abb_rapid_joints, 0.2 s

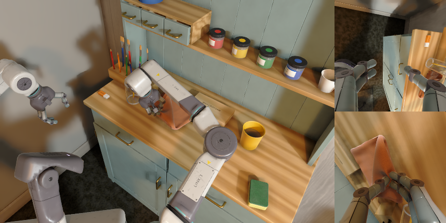R joints 145 47 -100 83 -98 101 103, 735 -323 887, 23 -34 -91, -27 88 -39, 0, tips 0 -9 147, 12 6 147, -12 5 148. L joints 137 34 -79 81 -79 92 5, 699 76 961, 24 -25 -94, 66 -67 34, 61, tips 0 39 145, 12 -38 147, -12 -39 147. Torso joints 26. Camera -78 -240 1727, 68 -11 -72, -14 -99 2
T_ROB_R: MoveAbsJ [145.0,47.0,-100.1,83.1,-97.9,101.2,103.0], vmax, fine, tool0;
T_ROB_R: g_MoveTo 0.0;
T_ROB_R: Set_thumb [0.0,-9.3,146.7];
T_ROB_R: Set_index [11.5,6.0,147.5];
T_ROB_R: Set_middle [-11.5,5.3,148.3];
T_ROB_L: MoveAbsJ [136.8,33.8,-79.5,80.8,-79.3,92.3,5.2], vmax, fine, tool0;
T_ROB_L: g_MoveTo 60.5;
T_ROB_L: Set_thumb [0.0,39.2,145.3];
T_ROB_L: Set_index [11.5,-38.1,146.7];
T_ROB_L: Set_middle [-11.5,-38.6,146.9];
Set_torso [26.0];

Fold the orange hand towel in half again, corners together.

T_ROB_R: MoveAbsJ [145.6,49.6,-97.9,81.0,-95.7,101.2,106.0], vmax, fine, tool0;
T_ROB_R: Set_thumb [0.0,3.4,141.1];
T_ROB_R: Set_index [11.5,-2.3,143.9];
T_ROB_R: Set_middle [-11.5,-5.7,143.3];
T_ROB_L: g_MoveTo 60.3;
T_ROB_L: Set_index [11.5,-38.6,146.7];
T_ROB_L: Set_middle [-11.5,-38.5,146.8];
